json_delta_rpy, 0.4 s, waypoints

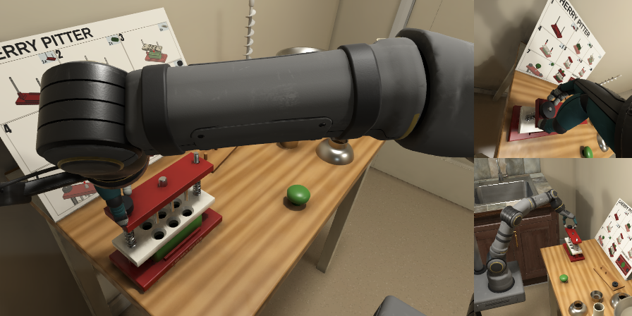R 510 158 147, -1 0 -100, 81 -59 -1, 38, tips 12 14 104, 21 64 105, 6 64 105. Base. Camera 230 303 456, 45 -64 -62, -79 -61 5

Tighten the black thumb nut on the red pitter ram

{"arm": {"position": {"x": 1.0, "y": 0.4, "z": 2.0}, "rotation": {"roll": -0.1, "pitch": -0.3, "yaw": 47.6}, "grip": 0.57, "thumb": {"thumb_x": 1.0, "thumb_y": -4.0, "thumb_z": 0.0}, "index": {"index_x": -0.9, "index_y": 4.3, "index_z": -0.3}, "middle": {"middle_x": 0.0, "middle_y": 3.6, "middle_z": 0.8}}, "base": {"forward": 0.0, "left": -0.1, "turn_left": 0.0}}
